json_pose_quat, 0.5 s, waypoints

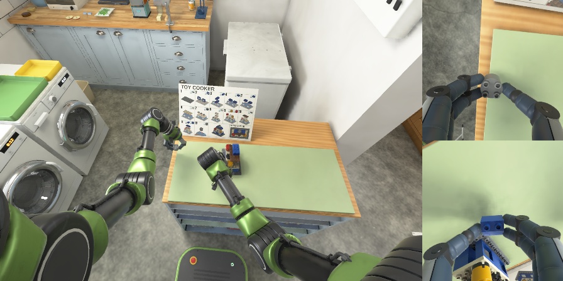R 487 5 60, 23 13 -96, 28 94 19, 28, tips 0 -23 145, 12 22 146, -12 22 147. L 625 241 80, 0 0 -100, 3 -100 0, 24, tips 0 21 145, 12 -21 146, -12 -19 146. Base. Camera 106 8 934, 56 5 -83, 9 -100 0
{"right": {"position": [0.487, 0.005, 0.060], "rotation": [0.107, 0.151, 0.979, 0.081], "gripper": 0.028, "thumb": [0.000, -0.023, 0.145], "index": [0.012, 0.022, 0.146], "middle": [-0.012, 0.022, 0.147]}, "left": {"position": [0.625, 0.241, 0.080], "rotation": [0.002, -1.000, -0.013, 0.001], "gripper": 0.024, "thumb": [0.000, 0.021, 0.145], "index": [0.012, -0.021, 0.146], "middle": [-0.012, -0.019, 0.146]}, "base": [0.000, 0.000, 0.000]}

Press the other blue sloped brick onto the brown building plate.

{"right": {"position": [0.465, -0.006, 0.076], "rotation": [0.147, 0.344, 0.912, 0.171], "gripper": 0.013, "thumb": [0.000, -0.017, 0.144], "index": [0.012, 0.018, 0.145], "middle": [-0.012, 0.016, 0.145]}, "left": {"gripper": 0.009, "thumb": [0.000, 0.014, 0.143], "index": [0.012, -0.013, 0.144], "middle": [-0.012, -0.014, 0.145]}}
